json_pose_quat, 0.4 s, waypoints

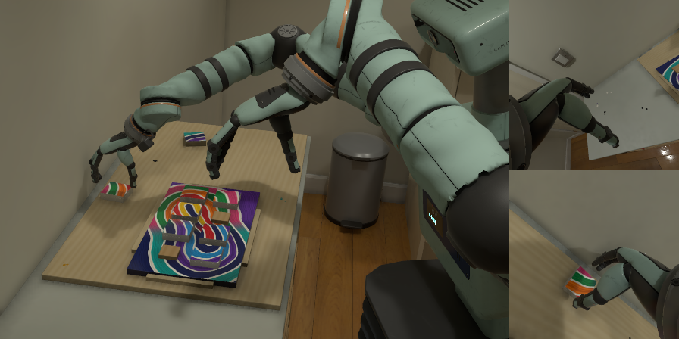R 650 -387 908, 0 0 -100, 93 -37 0, 67, tips 13 0 105, 18 79 105, 4 79 105. L 448 119 1196, 0 0 -100, -100 0 0, 81, tips 13 10 103, 18 -89 104, 3 -90 105. Base. Camera 571 834 1565, -15 -88 -46, -99 14 6
{"right": {"position": [0.650, -0.387, 0.908], "rotation": [0.001, -0.828, -0.561, 0.002], "gripper": 0.067, "thumb": [0.013, 0.000, 0.105], "index": [0.018, 0.079, 0.105], "middle": [0.004, 0.079, 0.105]}, "left": {"position": [0.448, 0.119, 1.196], "rotation": [0.000, 0.707, -0.707, -0.001], "gripper": 0.081, "thumb": [0.013, 0.010, 0.103], "index": [0.018, -0.089, 0.104], "middle": [0.003, -0.090, 0.105]}, "base": [0.000, 0.000, 0.000]}

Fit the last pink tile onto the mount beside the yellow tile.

{"right": {"position": [0.647, -0.387, 0.883], "rotation": [0.001, -0.826, -0.563, 0.001], "gripper": 0.056, "thumb": [0.013, 0.008, 0.105], "index": [0.018, 0.071, 0.105], "middle": [0.004, 0.071, 0.105]}, "left": {"position": [0.449, 0.118, 1.196]}}
